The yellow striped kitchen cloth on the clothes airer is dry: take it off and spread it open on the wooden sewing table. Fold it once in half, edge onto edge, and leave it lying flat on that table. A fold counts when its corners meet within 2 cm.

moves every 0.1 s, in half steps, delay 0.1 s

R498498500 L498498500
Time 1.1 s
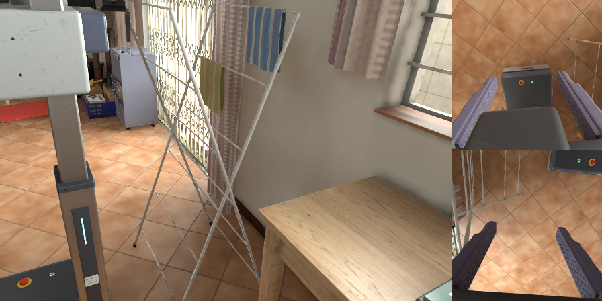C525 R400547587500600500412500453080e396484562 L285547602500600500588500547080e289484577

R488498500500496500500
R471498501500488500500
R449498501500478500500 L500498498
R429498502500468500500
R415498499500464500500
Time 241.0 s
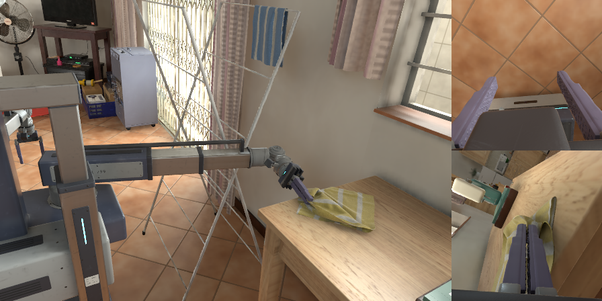C525 R575634462531509405459591495002e531628516 L285691602500600500588500547080e289628577

R532434506469494505500
R535436508469494505500
R543444512470494509500
R549450513471492513500
R554458516472492520500
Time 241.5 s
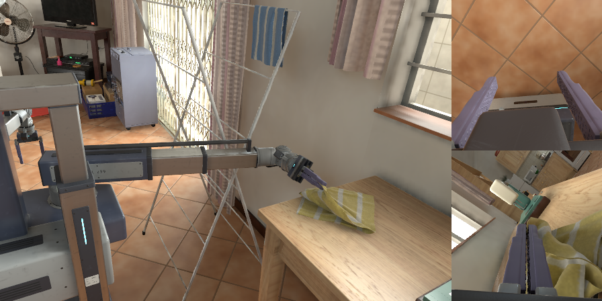C525 R585621464535488407454584471002e538628517 L285691602500600500588500547080e289628577

R558464518473492526500
R559470521472494532500
R555474520472496534500
R548480518476498530500
R534484514482498523500
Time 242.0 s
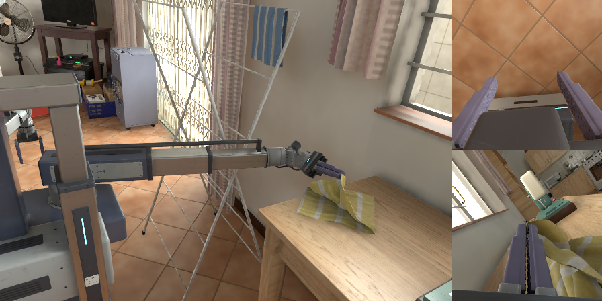C525 R599615469544478413437562453002e547628518 L285691602500600500588500547080e289628577

R519490509490498512500
hold
hold
hold
hold
hold
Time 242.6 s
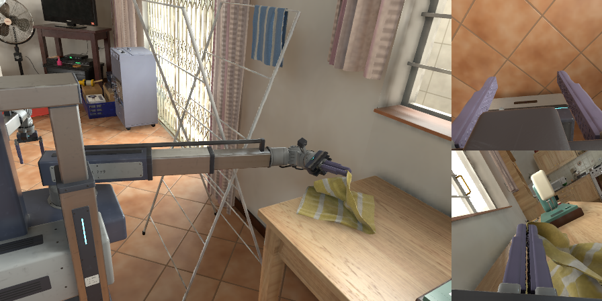C525 R601614470546477414434556450002e548628519 L285691602500600500588500547080e289628577

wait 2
R506500501496502513500
R518504503489504527500
R529510507482504544500
R537514509478506555500
R537518509475506563500
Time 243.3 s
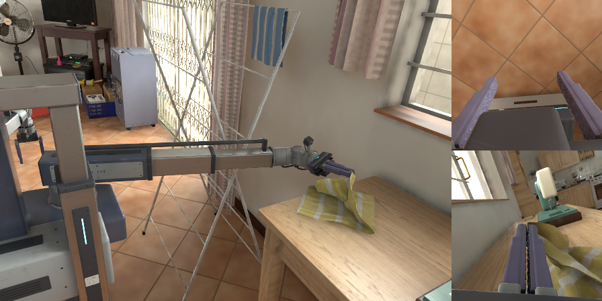C525 R606616471548481415421532448002e551628519 L285691602500600500588500547080e289628577

R539518511474504565500
R535520510474504565500
R533520510473502564500
R531520509473502564500
R529520509473500564500
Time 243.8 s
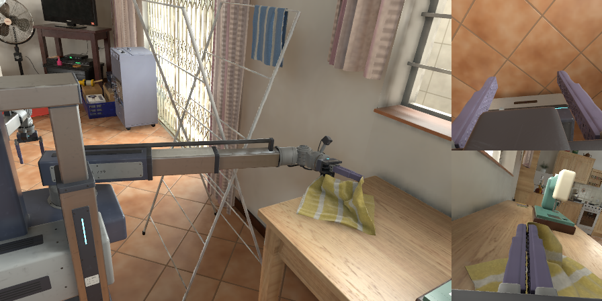C525 R615622474554489417418474450002e557628521 L285691602500600500588500547080e289628577

R527522509473500564500
R525522508473498564500
R523522508471498564500
R521522508471496562500
R517518507477496551500
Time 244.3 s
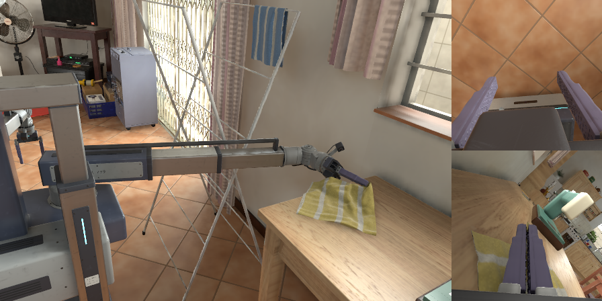C525 R622628476558499419446425462002e561628521 L285691602500600500588500547080e289628577

R511512506483498538500
R506504503490498521500
hold
R498496500500500502500
hold
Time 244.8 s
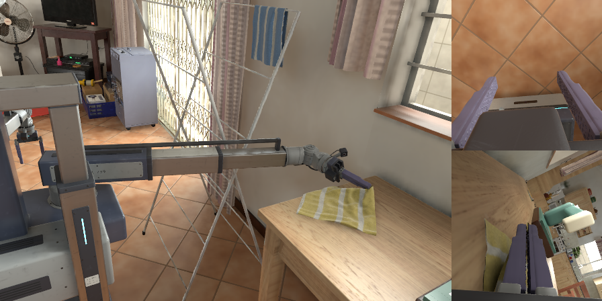C525 R624630477559503419461413468002e562628522 L285691602500600500588500547080e289628577

hold
hold
hold
hold
hold
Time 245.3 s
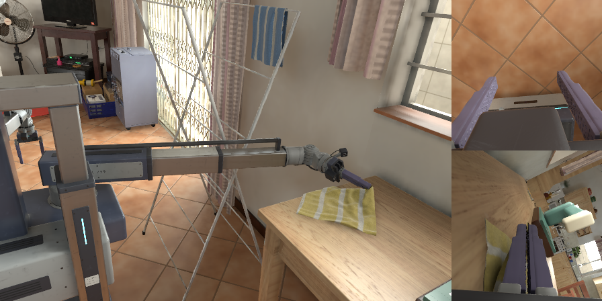C525 R624630477559503419461413469002e562628522 L285691602500600500588500547080e289628577

hold
hold
hold
hold
hold
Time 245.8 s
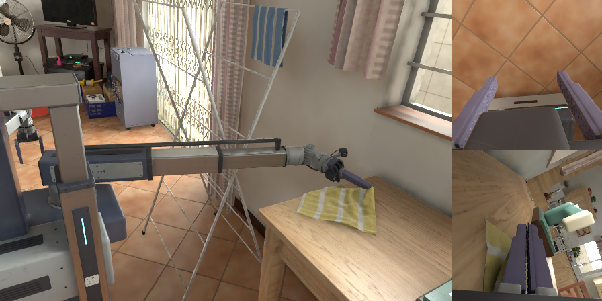C525 R624630477559503419461413469002e562628522 L285691602500600500588500547080e289628577

hold
hold
R502500502499502504500
R506506503498502510500
R509514506497504516500
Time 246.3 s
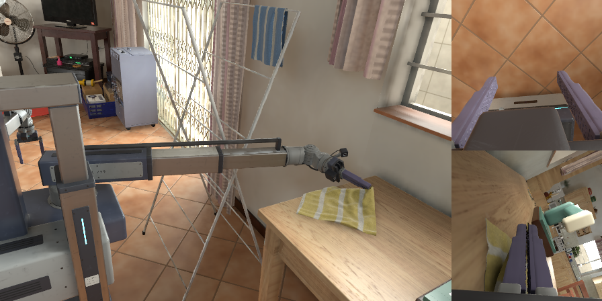C525 R624631477558504419463412469002e563628522 L285691602500600500588500547080e289628577

R513518506498506522500
R514522511498506524500
R515520509498504522500
R511516508501502518500
R508512503502502514500
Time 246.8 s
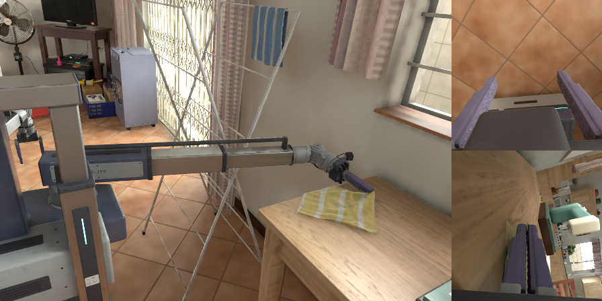C525 R628637479553513416478407472002e570628526 L285691602500600500588500547080e289628577

R504506503
hold
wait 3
R498494500498500500513
R496492497
R496490497498500498500
